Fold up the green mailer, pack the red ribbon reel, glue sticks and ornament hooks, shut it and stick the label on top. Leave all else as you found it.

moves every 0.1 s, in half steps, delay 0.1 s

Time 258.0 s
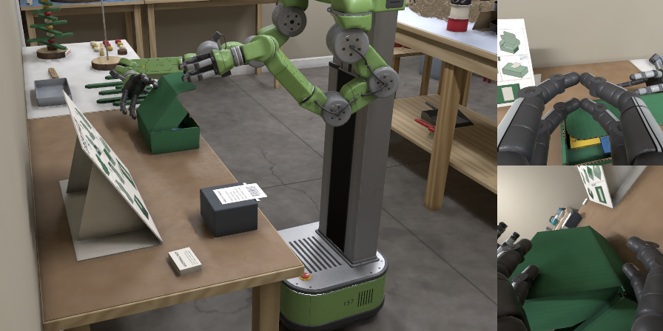C525 R409652708533512407441580490112t519436647i518563647m482564647r482436647e465633777 L451621682404524485485501599000t518506647i518492647m482494648r482507647e569655695

L473506612499490511500t500481489i500527484m500527484r500473484
L470510611499490511500t500476485i500533478m500534477r500466477
L471522608498492515500t500470479i500541468m500541467r500459467
L475532599497496518500t500470479i500542467m500542466r500458467
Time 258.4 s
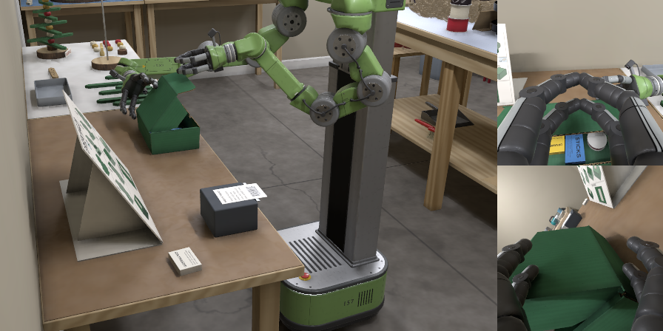C525 R409652708533512406441580490112t519436647i518563647m482564647r482436647e465633777 L444623707404516477477500597000t518504646i518494646m482496647r482505646e564657700

R507498502501502502500 L491536563497500511500
R512500505499504504500 L511538522
R514502504496502509500 L521548502
R513502502494500514500 L521556500
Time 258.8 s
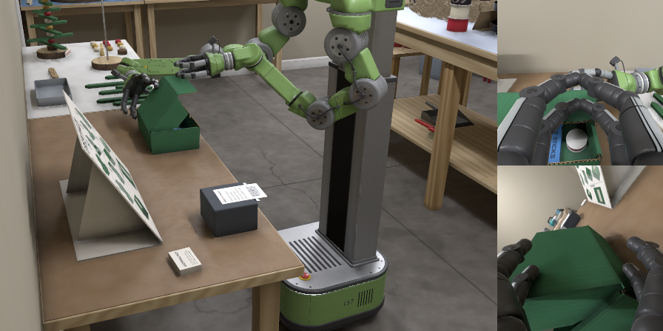C525 R410653709531513406439579491112t519436647i518563647m482564647r482437647e467636778 L443631718403509476476500597000t518503646i518494646m482496646r482505646e562662703

R511502501494500514500r500499500 L513554500
R509502502493500512500 L502550499
R507502502495500512500 L494542495
R506504500495500512500 L491538492
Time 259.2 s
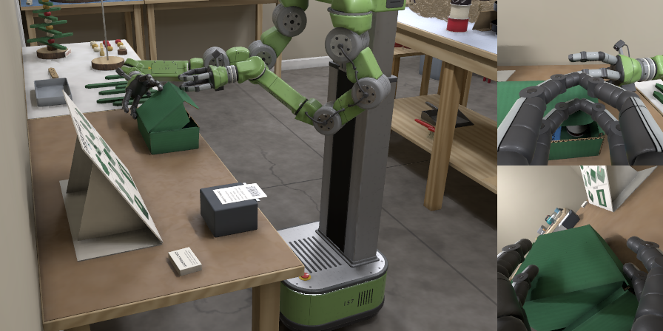C525 R412653710530512405431571487112t519436647i518563647m482564647r482436647e470639778 L445642719403509476476500597000t518503646i518494646m482496646r482505646e568666700

R511504501494500514500e502504499 L491536492m500541467e499518498
R513506502494500516500 L494538493
R511506503494500516500 L496532495
R509504502496500514500m500498501 L496526495
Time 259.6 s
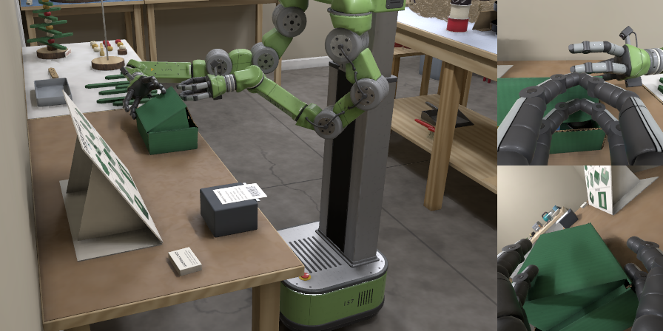C525 R413654710528512405423562485112t519436647i518563647m482566646r482436647e472641779 L444650718403509476476500597000t518503646i518494646m482496646r482505646e568669700

Rm500497501 L497514497
R504500499498500501500 L497506497
Rm500496501
hold
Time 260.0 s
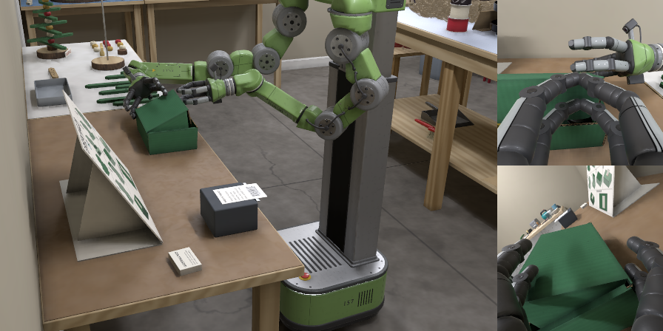C525 R414655711528511405420557483112t519436647i518563647m482566646r482436647e473643779 L444652718403510476476500597000t518503646i518494646m482496646r482505646e569670700

Rm500496501
R504500499m500495501
R502502499499502504500 L496508495500502500500
R502504499496504509500 L496516493
R504506501495502512500 L498516494500502500500
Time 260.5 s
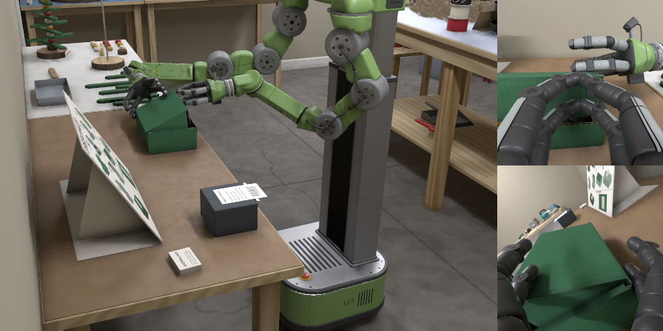C525 R414655711527511404418555483112t519436647i518563647m482564646r482436647e473643779 L443654717403510477477500597000t518503646i518494646m482496646r482505646e569670699

R506506500496500514500 L501512498
R508504500496500509500 L501508498
R508504500498500507500 L501502498
R507506502496500509500m500497501 L513496500
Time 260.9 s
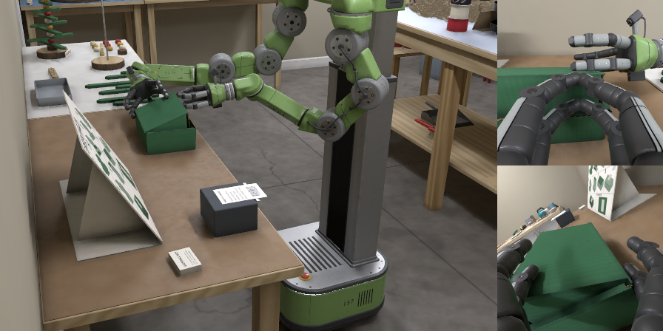C525 R414656711526510404414547482112t519436647i518563647m482564646r482436647e475646780 L444656717403510478478500598000t518503646i518494646m482496646r482505646e570670699

R509508502496500514500 L524488503
R511510503494500516500r500500499 L533470507
R511510503494500516500m500500501 L538454508501500498500
R509510502494500516500 L527442494508498479500
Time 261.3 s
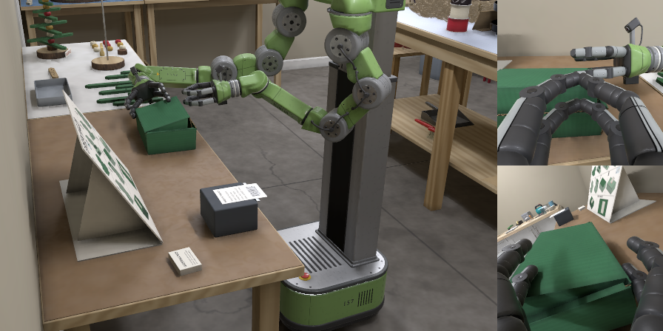C525 R415657711525509404409538481112t519436647i518563647m482562647r482435646e477648780 L449652719403510478478500598000t518503646i518494646m482496646r482505646e573670698

R509510502493500519500 L512436478515498458500
R509510504493500519500m500499500 L507434473518500449500
R509510502495500518500 L506436477517502451500
R507510502494500516500m500500499r500500501 L507458488510502470500
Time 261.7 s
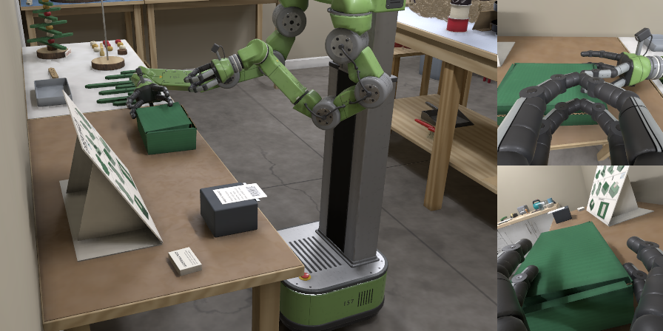C525 R417659712523508403405525480112t519436647i518563647m482563647r482436646e479651781 L452640714411540480477497597000t518503646i518494646m482496646r482505646e566661701

R507510502494500516500 L505484494503500489500
R506506500496500514500 L504498499
R504506501496500509500m500501500
R504508501
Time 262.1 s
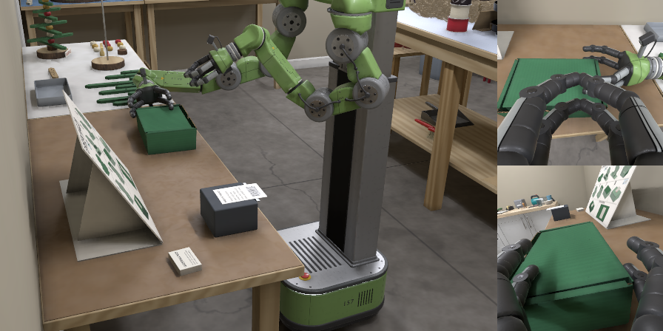C525 R417660712522507403403514479112t519436647i518563647m482563647r482437647e481653781 L453636714415549482477496597000t518503646i518494646m482496646r482505646e560655703

R502508499500498500500
R494498495506498486500
R483486499511500467500
R464470527514502456500
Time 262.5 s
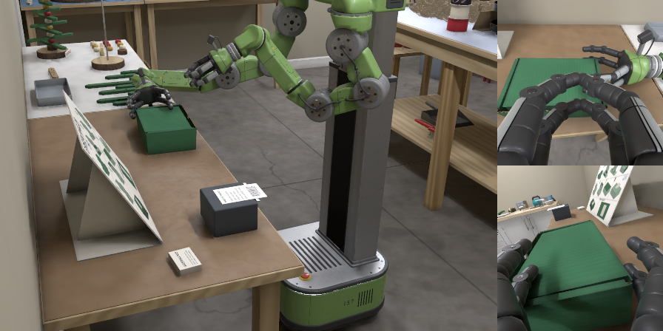C525 R416660712524508403405523479112t519436647i518563647m482564647r482436647e479652781 L453636714415549482477496597000t518503646i518494646m482496646r482505646e560655703

R452466556516500456500
R467476543511500472500
R490490515
hold
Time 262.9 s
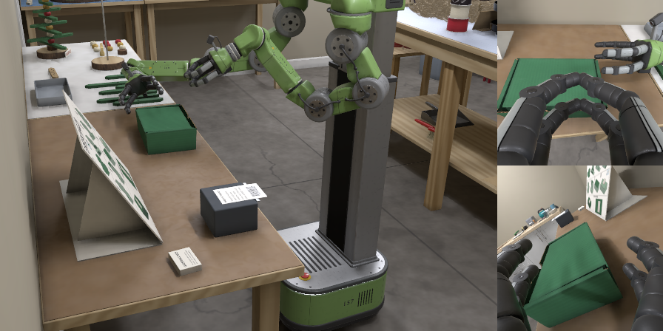C525 R408655720526510404415549482112t519436647i518563647m482564647r482436647e470641784 L452636714415549482477496597000t518503646i518494646m482496646r482505646e560655703

L503498497
hold
R504498499
R506476498505502496500t499505500i500496500m500496500r500504500 L507496473494502500500t500475485i500536475m500535475r500464475
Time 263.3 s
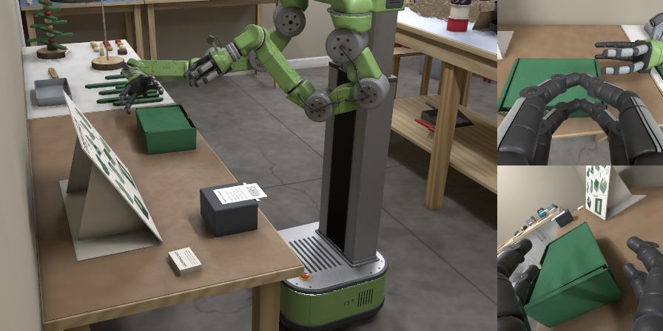C525 R408655720526510404414549482112t519436647i518563647m482564647r482436647e470641784 L453636713415549482477496597000t518503646i518494646m482496646r482505646e560655703

R508438498514508492500t500510501i500487502m500487502r500512502 L516490427480506497500t500472481i500540469m500539469r500460469
R513416496529514485500t500502500i500499500m500499500r500501500 L520484390474510495500t500475483i500537473m500536473r500463473e514510477
R519418494546522478500t500503499i500497499m500497499r500503499 L518486376469510494500t500487492i500522487m500521487r500478487e504514478
R517440495554528472500t500507500i500494499m500494499r500506499 L513488373467510495500t500502499i500503498m500501498r500498498e500510479
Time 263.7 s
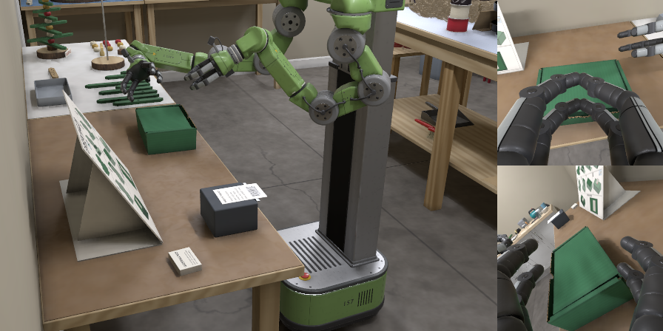C525 R410642720519524405418558498100t519441647i518557648m482558648r482442648e474639784 L455634696415548479483511598000t518503646i518494646m482496646r482505646e563656699

R513470496559532468500t500509499i500490499m500490499r500509499 L509488374467510493500t500509501i500493500m500492500r500508500
R513490496561532467500t500509500i500489500m500488500r500511500 L510488376469510493500t500506500i500495500m500494500r500506500
R513496496561532467500t500507500i500488500m500488500r500512500e489470464 L511490374467510495500t500507501i500493501m500493501r500507501e496496487
R513496496559530468500t500505500i500488500m500488500r500512500e486454460 L515488373467510495500i500495501m500495501r500505501e488502472
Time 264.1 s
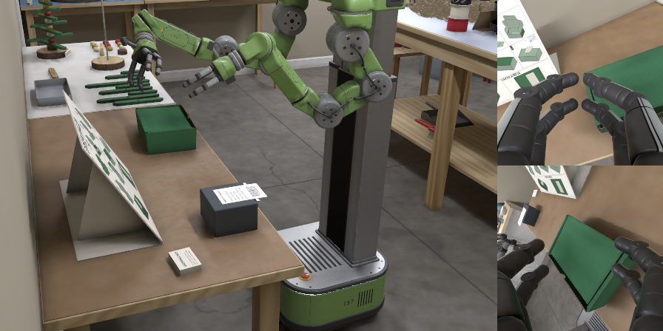C525 R413638719508561421440566544079t519452646i518547647m482547646r482452647e479629780 L456632668415546475492535593005t518511646i518490646m482489646r482511646e562657694

R513500494558528470500t500505500i500488500m500488500r500512500 L513486375467510495500t500504500i500495500m500496500r500505500
R513514494554526472500t500499500i500495500m500495500r500505500 L516482377465510496500t500504500i500495500m500495500r500505500
R511538495549524475500t500501500i500495500m500495500r500505500 L523488379467508493500
R508536498535518484500t500505500i500495500m500495500r500505500 L528486381467508495500t500503500i500496500m500496500r500503500
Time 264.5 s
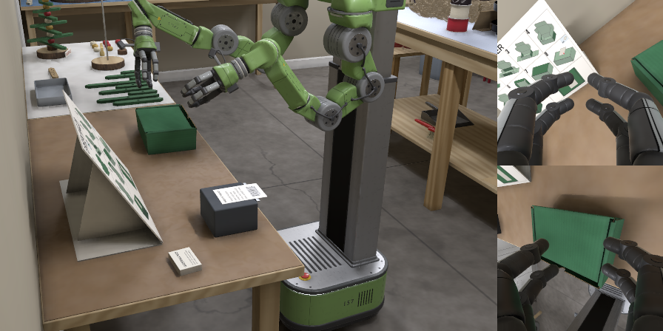C525 R415641719512586450467551579064t519455647i518535647m482536647r482464647e477617771 L459629640414543471501558582017t518517647i518484647m482484647r482516647e559657687

R504516501515508494500t500505500i500495500r500505500 L533486384467510495500r500502500
Rt500505500i500495500m500495500r500505500 L546492388467510493500t500503500i500497500m500497500r500503500
Rt500505500i500495500m500495500r500505500 L562502392465510494500
R504498501500500500500t500505500i500495500m500495500r500505500 L574522403467508495500t500503500i500497500m500497500r500503500
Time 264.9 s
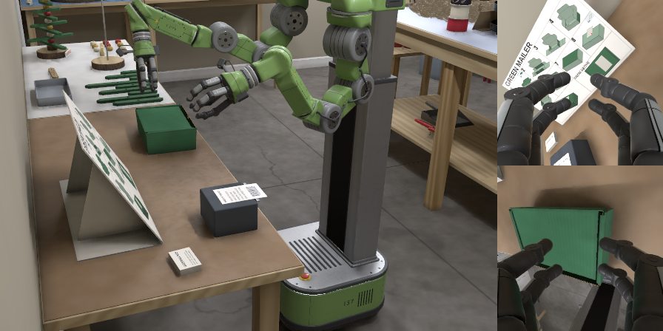C525 R415645719514590459474543586053t519461647i518530647m482530647r482469647e477614767 L467627614414539468510576565023t518520647i518480647m482480647r482519647e557655677

Rt500505500i500495500m500495500r500506500 L581538420472508496500
Rt500505500i500495500m500495500r500506500 L585552435474508495500t500502500i500498500m500498500r500503500
R501500502t500505500i500495500m500495500r500506500 L586556446474508497500r500502500
Rt500505500i500495500m500495500r500506500 L583554450476506497500t500502500i500498500m500498500r500502500
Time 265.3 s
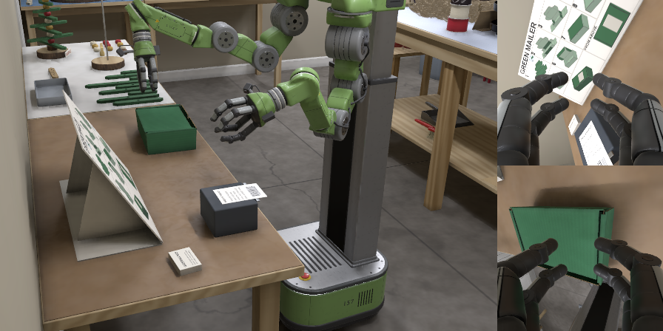C525 R416645719514590459474543586040t519468647i518524647m482524647r482476647e477614767 L484636597412534466517587546028t518522647i518478647m482478647r482522647e564660674

Rt500505500i500495500m500495500r500506500 L580552452478506496500
Rt500505500i500495500m500495500r500506500 L577550450478506496500t500502500i500497500m500497500r500502500
Rt500505500i500495500m500495500r500506500 L575550451478506496500i500498500m500498500
Rt500505500i500495500m500495500r500506500 L572550456480506495500t500502500i500498500m500498500r500502500
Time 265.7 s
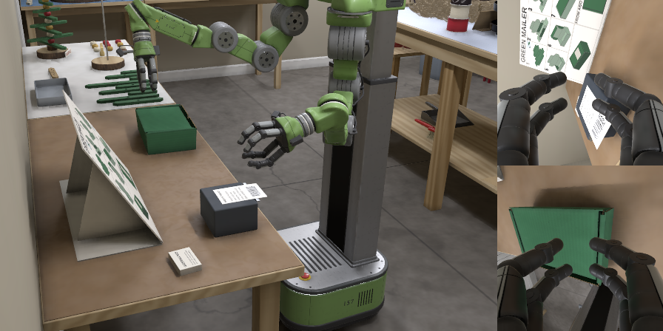C525 R415645719514590459474543586028t519474647i518518647m482518647r482483647e477614767 L501647586411530465520593529033t518524647i518475647m482476647r482524647e570665674

Rt500505500i500495500m500495500r500506500 L571546456480506495500
Rt500505500i500495500m500495500r500506500 L569544457480506495500t500502500i500498500m500498500r500502500
Rt500505500i500495500m500495500r500506500 L565544460482506495500
Rt500505500i500494500m500495500r500506500 L550532471487504498500
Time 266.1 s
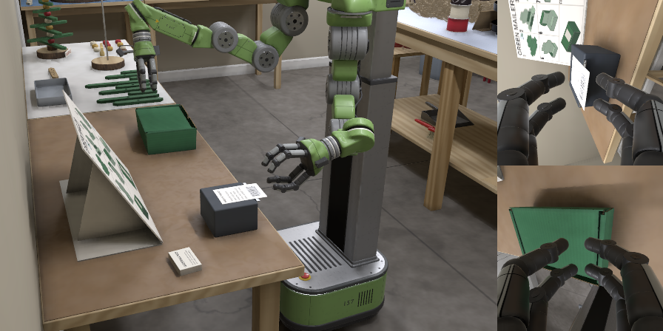C525 R415645719514590459474543586016t519480647i518512647m482513647r482490647e477614767 L517658575410528466524596514037t518526647i518474647m482474647r482526647e574668670

Rt500505500i500494500m500495500r500505500 L523512487
Rt500505500i500494500m500495500
Rt500505500m500495500
Rt500505500r500502499
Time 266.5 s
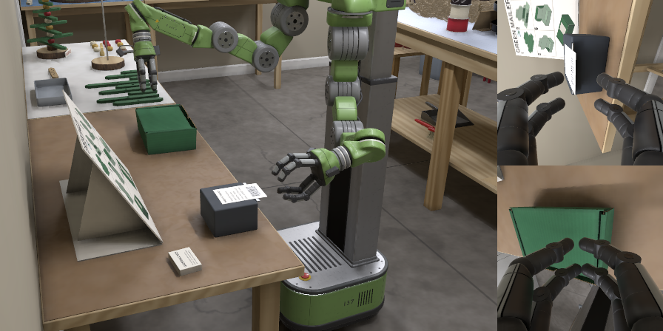C525 R415645719514590459474543586003t519486647i518506647m482508647r482494648e477614767 L521661572410527466525596510038t518527647i518473647m482473647r482527647e576668668

Rt500505500
Rt500505500
R501500504t500506500 L501498504
Rt500507497i500489495m500487495r500512495
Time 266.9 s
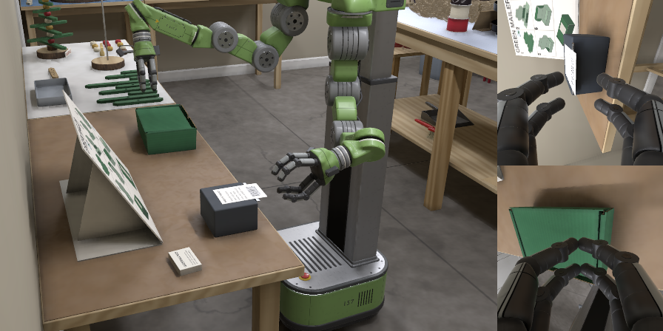C525 R415645719514590459474543586000t519492647i518505647m482507648r482493648e477614767 L521661572410527465525596510038t518527647i518473647m482473647r482527647e576668668

Rt500516491i500475486m500474486r500526486
Rt500521487i500469479m500468479r500532479
Rt500530479i500459466m500458465r500543465 L501498502
Ri500459466 L496498499t500499500i500501500m500502500r500499500
Rt500529480 L478502490499500498500m500501500
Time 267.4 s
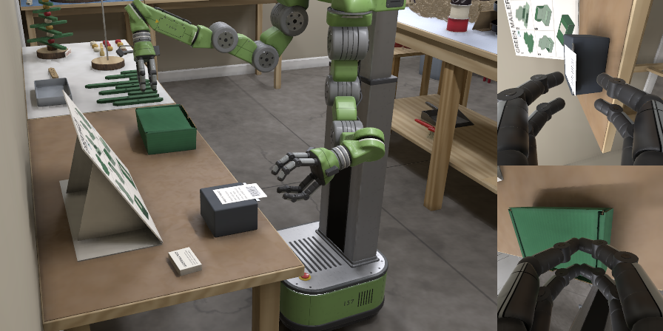C525 R415645719514590459474543586000t519494646i518504646m482504647r482495647e477614767 L521661573410527465525596510038t518527647i518473647m482473647r482527647e576668668

Rm500459466r500542466 L459504481499502498500t500497500i500503500m500503500r500497500
L448504480t500497499i500504499m500504499r500496499
L449504482t500495499i500507498m500507498r500493498
L463500488t500496500i500504500m500504500r500496500
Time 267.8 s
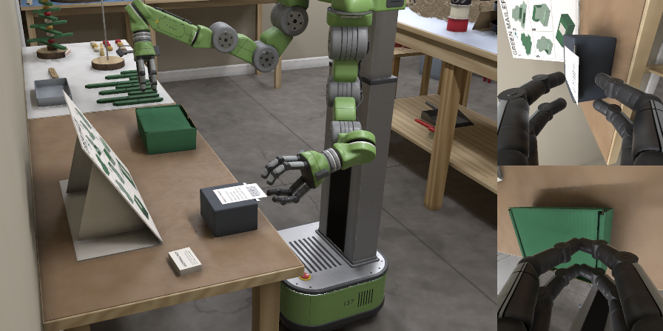C525 R415645719514590459474543586000t519495646i518504646m482504646r482495647e477614767 L513662569410528467526596509033t518524646i518475647m482476647r482524647e574667664

L480498495t500497501i500503501m500503501r500497501
L492498500t500497501i500503501m500503501r500497501
Lt500496500i500504500m500504500r500496500
Lt500497499i500504499m500504499r500496499
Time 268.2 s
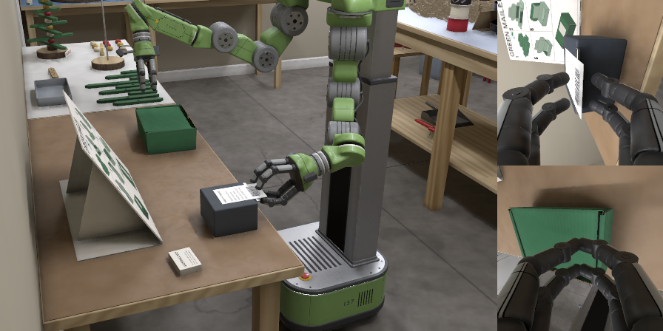C525 R415645719514590459474543586000t519495646i518504646m482504646r482495647e477614767 L507662567410528466526596509024t518520647i518480647m482480647r482520647e572667662

Lt500495498i500506498m500507498r500494498
Lt500496500i500504500m500504500r500496500
Li500503501m500503501r500497501
Lt500498501i500502501m500502501r500498501
